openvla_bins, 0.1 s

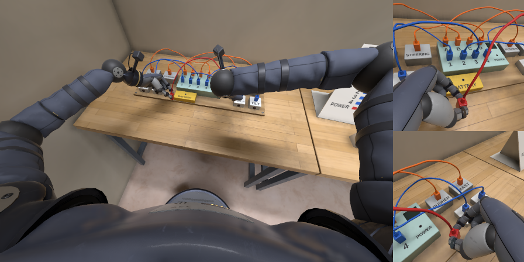R 121 -170 588, -25 -2 97, 95 -21 24, 3, tips 16 35 124, 17 60 126, 6 45 63, -10 43 56, -22 42 51. L -115 -164 609, 65 60 46, -20 72 -66, 4, tips 15 -34 125, 15 -61 126, 7 -45 64, -10 -42 57, -22 -41 52. Base. Camera 1297, 0 -51 -86

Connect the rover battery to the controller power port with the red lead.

123 116 139 135 129 128 0 128 128 128 128 128 128 128 128 128 128 128 128 128 128 128 138 122 136 134 129 126 0 128 127 128 129 129 128 128 128 128 128 127 127 128 128 128 128 128 128
